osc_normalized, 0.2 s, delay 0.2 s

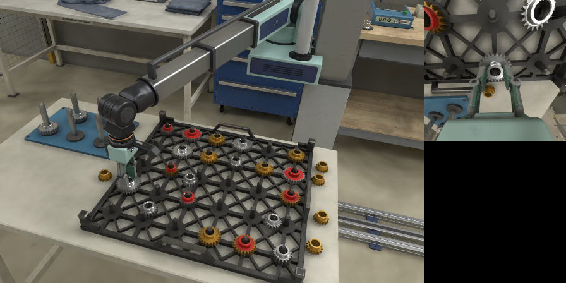R 361 845 52, -1 0 -100, 0 100 0, 34. Base. Camera -51 1482 736, 20 -77 -60, -96 -28 4

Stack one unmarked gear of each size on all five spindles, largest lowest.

[0.000, 0.000, 0.060, 0.000, 0.000, 0.000, 0.68, 0.000, 0.000, 0.000]
